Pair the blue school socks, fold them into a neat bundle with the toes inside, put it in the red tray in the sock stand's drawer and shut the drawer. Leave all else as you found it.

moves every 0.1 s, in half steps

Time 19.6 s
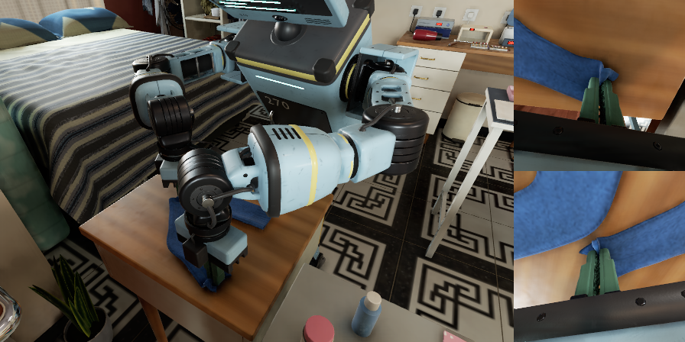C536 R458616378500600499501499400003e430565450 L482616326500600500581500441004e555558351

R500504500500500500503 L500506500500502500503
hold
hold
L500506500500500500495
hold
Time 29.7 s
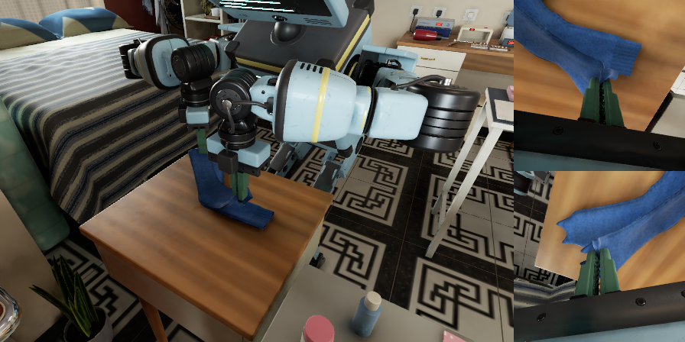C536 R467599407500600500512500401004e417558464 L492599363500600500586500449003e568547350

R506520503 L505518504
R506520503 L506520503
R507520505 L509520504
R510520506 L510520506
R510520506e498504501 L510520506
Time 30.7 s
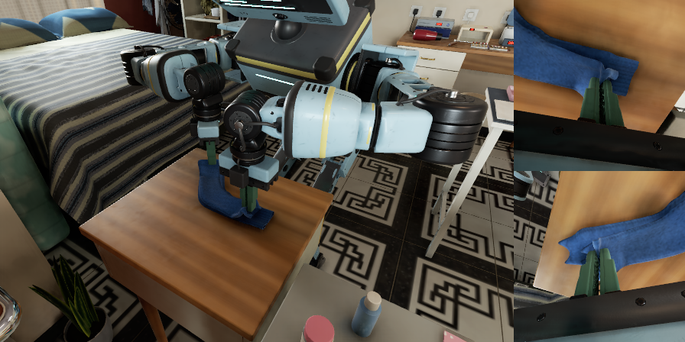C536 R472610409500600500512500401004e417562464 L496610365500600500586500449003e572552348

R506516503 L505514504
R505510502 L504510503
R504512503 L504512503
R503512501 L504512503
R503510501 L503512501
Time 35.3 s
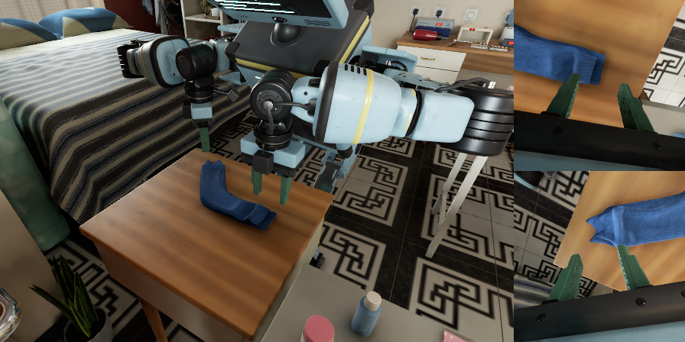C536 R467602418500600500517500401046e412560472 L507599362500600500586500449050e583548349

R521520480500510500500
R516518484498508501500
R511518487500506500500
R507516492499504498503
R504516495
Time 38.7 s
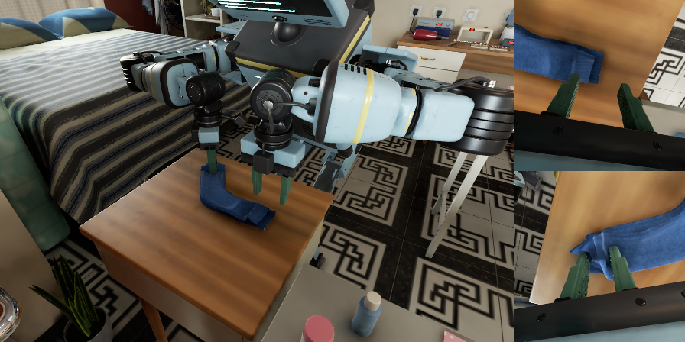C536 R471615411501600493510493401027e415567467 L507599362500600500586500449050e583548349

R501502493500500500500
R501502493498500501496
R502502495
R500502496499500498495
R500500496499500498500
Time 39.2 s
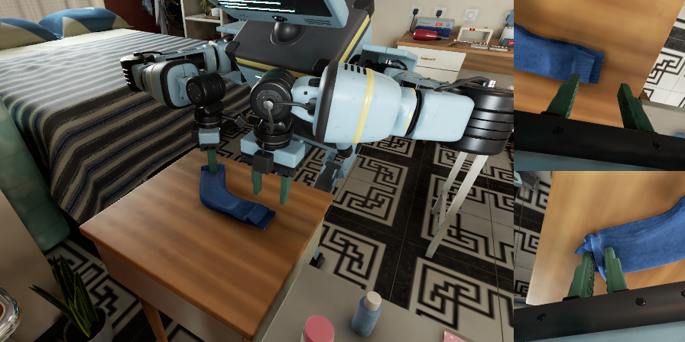C536 R471615410501600493510493401014e415567467 L507599362500600500586500449050e583548349

R500500496497500499496
R502500495
R502502495498500501497
R502502495497500499500
R500502496496500500500
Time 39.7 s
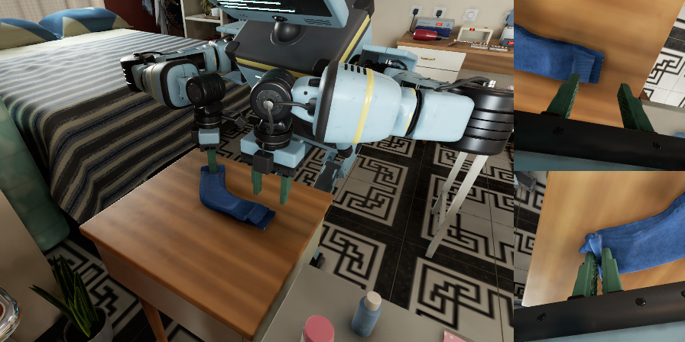C536 R472615409501600491510491401008e415567467 L507599362500600500586500449050e583548349

hold
hold
R499502498500500500496
hold
hold
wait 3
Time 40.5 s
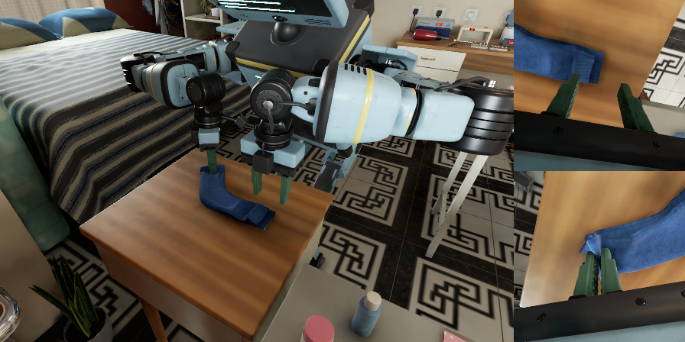C536 R471615408501599489510489401006e415567467 L507599362500600500586500449050e583548349

R501490497504498500500 L513500491500500500503
R502480495509498500500 L524500482
R502476492510496501500 L530500479500500500495
R501478493508496502500 L529500482500500500494
R501480493507496501500 L527500483
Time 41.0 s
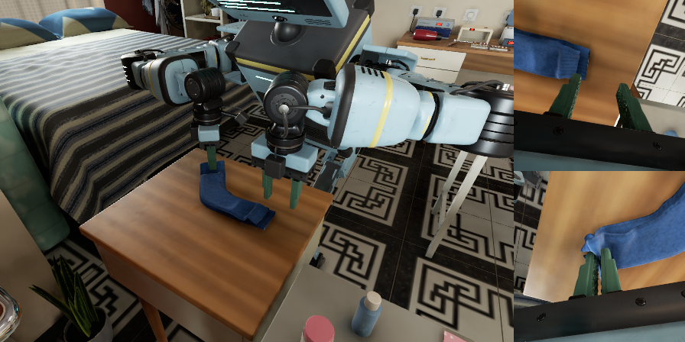C536 R472611407500600496512496401006e417564463 L513599359500600500586500449047e590549349

R502482492509496500500 L525500484
R503484489510496501500 L524500485
R504486486510496501500 L522500486
R502488487511494503500 L517500486
R504490486513492502500 L516500487500500500503
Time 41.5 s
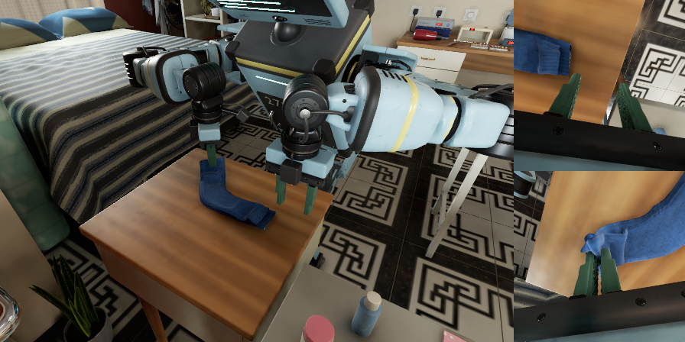C536 R472607404500600504516504401006e422561458 L519599355500600500586500449047e596551349

R504490482514492504500e528478471 L515500490
R505490479514492504500e530472472 L512500493500500500494
R505490479514490504500e532472471 L509500495
R505492479513490502500e532478471 L505500497
R506494481513490502500e531486474
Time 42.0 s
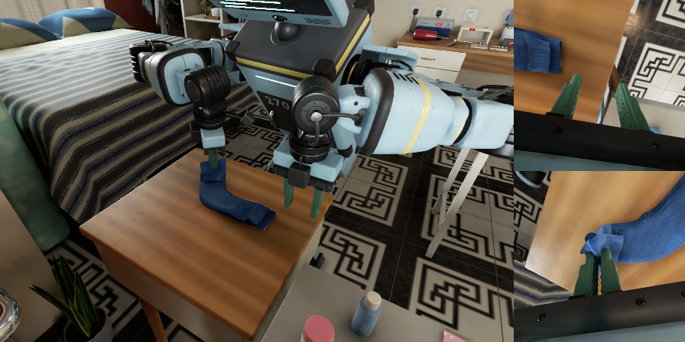C536 R474604399496599516523517404006e430555450 L522599353500600500586500449044e599551350

R507494483513490502500
R507498483512492505500
R507504483512492505500
R507504483511492503500
R506506485509492504500
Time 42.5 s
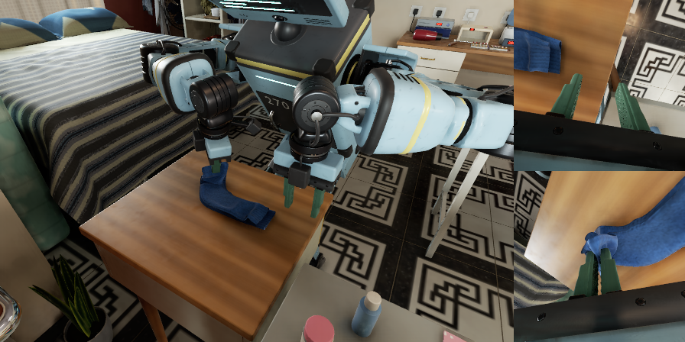C536 R475604394491596527530529409006e439554443 L522599352500600500586500449044e599551350

R507508487509492504500
R506510485509494504500
R504512486511494503500
R505514488511492503500
R506518490510492506500
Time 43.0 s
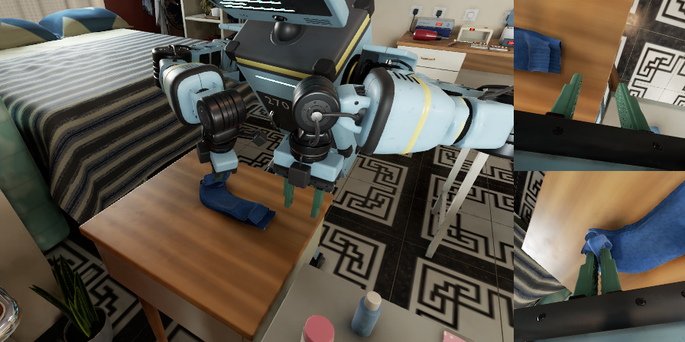C536 R477607390485592536535539415006e448556438 L522599352500600500586500449044e599551350

R504518491510492506500
hold
R502504499
hold
R500500500
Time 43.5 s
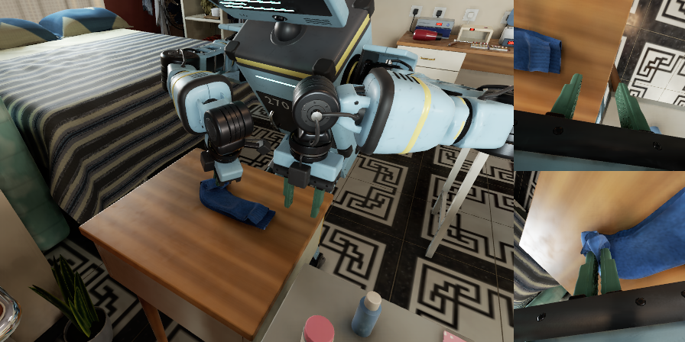C536 R477609389482590540537544418006e452557436 L522599353500600500586500449044e599551350

hold
hold
R500502500496500497500
R502506499494500497500e488490507
R499506498493500495500e488484507
R501504497491500496514e486484508
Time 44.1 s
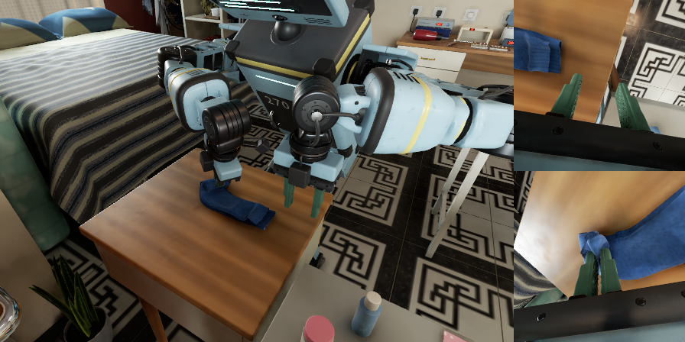C536 R477610389484592535538539416006e450556437 L522599352500600500586500449044e599551350

R501502497491500496503e486486508
R503502496491500496506e488488507
R502498495490500494500
R503500494490500494514
R502500492491500496500
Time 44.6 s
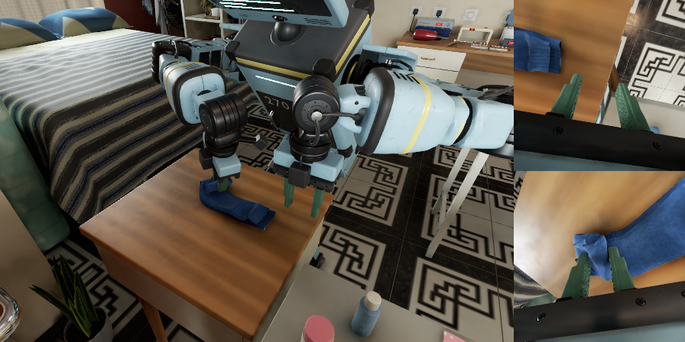C536 R478610387488596527540529413025e446553439 L522599353500600500586500449044e599551350

R504500491491500496509
R506500490488500495500
R505498488488500495508
R504498486491500496500
R507498487491500496500
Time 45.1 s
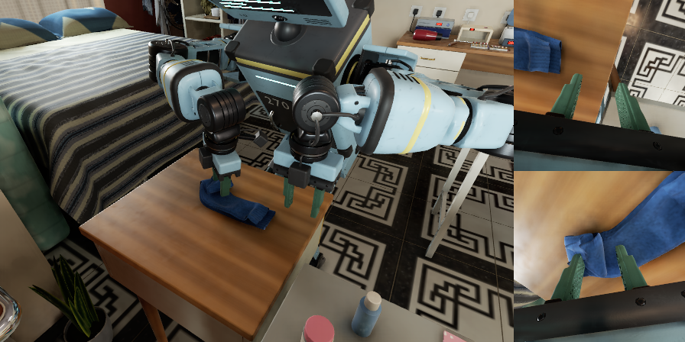C536 R479610384492598518541519411042e444553440 L522599353500600500586500449044e599551350

hold
hold
hold
R503500494496500497500
R507500487494500497500
R508498485491500496500
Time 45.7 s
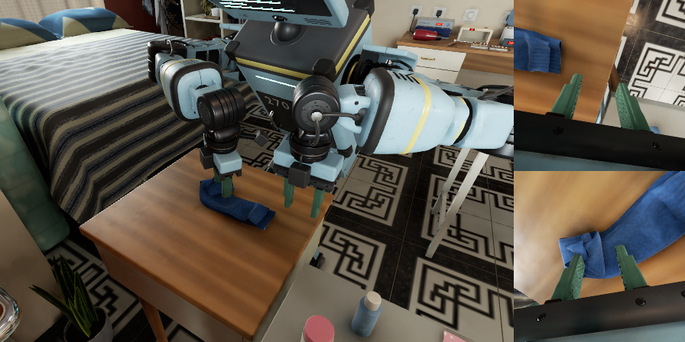C536 R480610383494599514541515410042e444553441 L522599353500600500586500449044e599551350

R508498485491500496500
R506498485491500496500
R506498485491500496500
R506500485494500497500
R506500485495500498500
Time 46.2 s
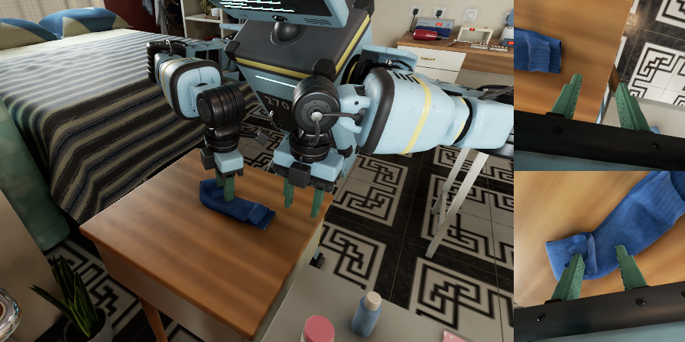C536 R482609378498600506542506409042e443553441 L522599353500600500586500449044e599551350

R508500485
R509498484496500497500
R509498484496500497500
R505500484495500498500
R505500488495500498500
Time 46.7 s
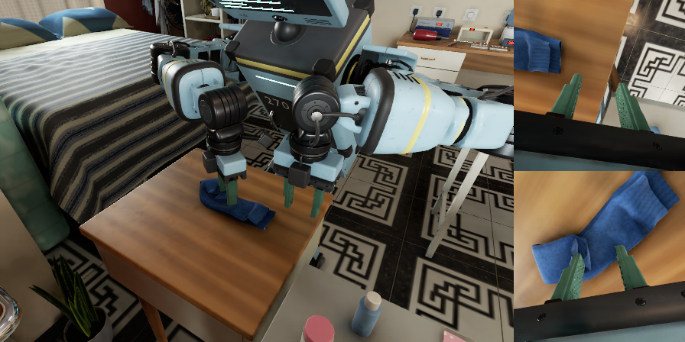C536 R484609374499600502542502409042e446554439 L522599353500600500586500449044e599551350

R504498491496500497500
R505490493497498499500
R503480494498496501500
R503468496500496500500
R501462497500496500500
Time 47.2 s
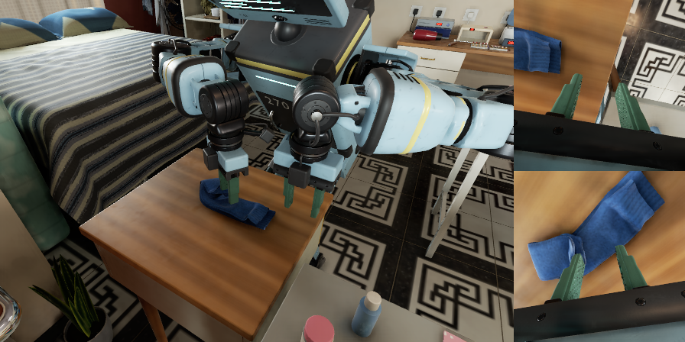C536 R485605372500600500543500410042e447552439 L522599352500600500586500449044e599551350

R499462498500494500500
R500466500500494500500
R497474504500494500500
R492482507500494500500
R484486513500492500500
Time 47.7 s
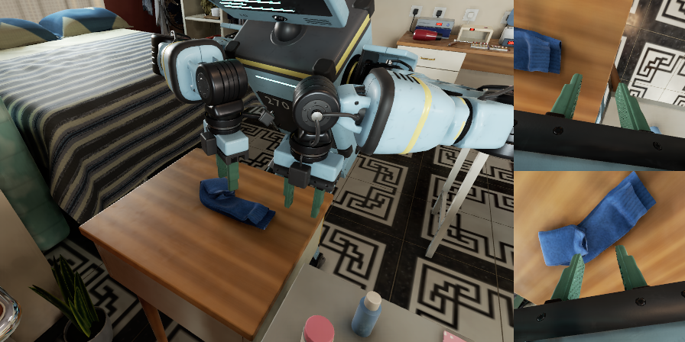C536 R485597373500600500548500412042e447548440 L522599352500600500586500449044e599551350

R479486520500492500500
R472486529500492500500
R466486534500492500500
R460488540502492499500
R456490545502492499500
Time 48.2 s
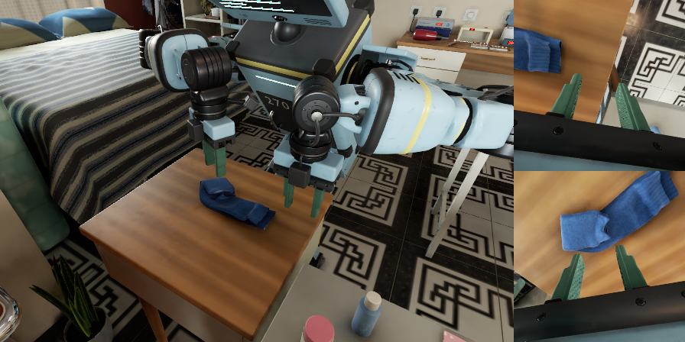C536 R477593381500600500555500417042e437546446 L522599353500600500586500449044e599551350

R448492551500492500500e444490549
R445492557500492500500
R440492562500492500500
R435494565502494499500
R430496568502494499500
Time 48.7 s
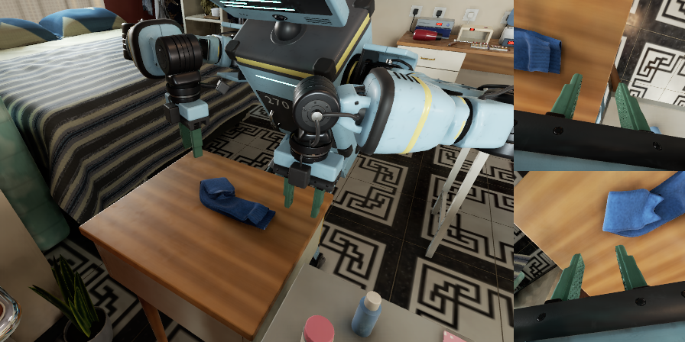C536 R461591396500600499561499421042e421545462 L522599352500600500586500449044e599551350

R435498565503492501500
R459500543
R487500514500498500500
hold
hold
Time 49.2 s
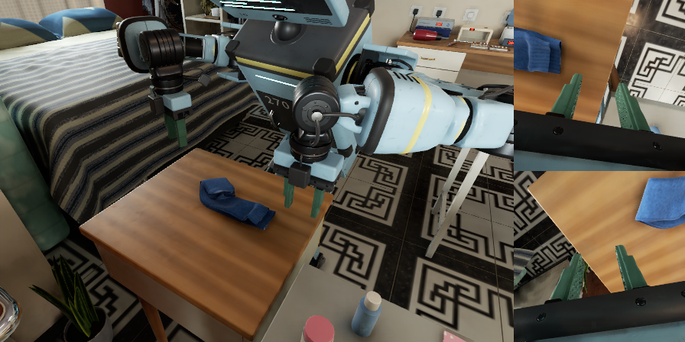C536 R452591406500600500564499423042e414547472 L522599352500600500586500449044e599551350

R492500511 L479504511
R485500522 L458508523500500500503
R480500527 L448510526
R481500528e487496530 L453508523500500500496
R483500527 L459508520e455492497
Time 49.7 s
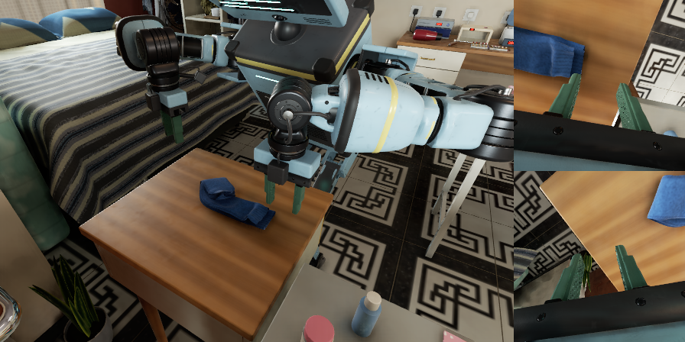C536 R448591411500600500564500423042e411547478 L513601357500600500586500449044e589551348

R483500527 L463510520e461490499
R482500526 L467510518
R482502526 L473514517
R482500526 L477512512
R483500527 L484512509498502501500
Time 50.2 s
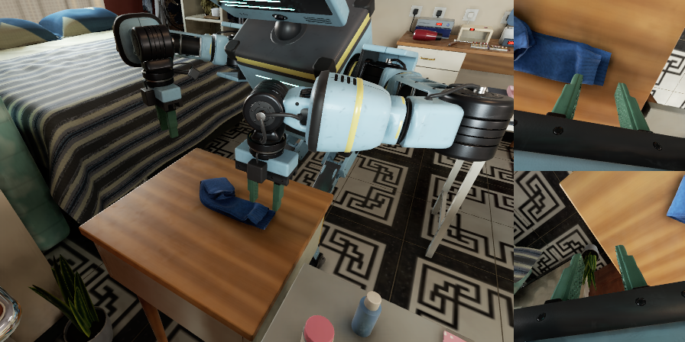C536 R444591417500600500564500423042e408547486 L505603362500600500586500449043e580550348

R483500527 L489514508499502503500
R482500526 L491514509503500505500
R480500527 L492514507
R481500528 L493516504502500504500
R481500528 L496516505503500505500
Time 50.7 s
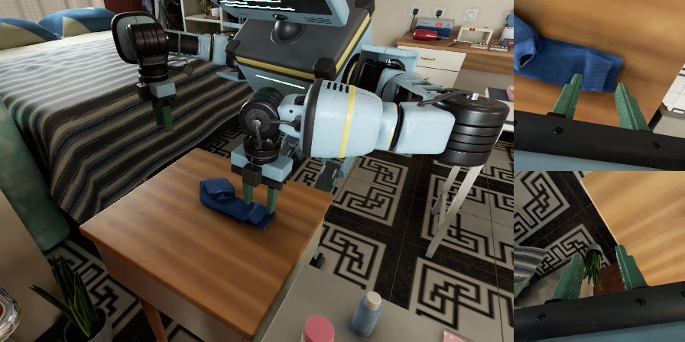C536 R439591425500600500564500423042e405548494 L502607364498600501586503449043e579552348

R484500525 L499514503503500505500
R490500515 L500510500
hold
hold
hold
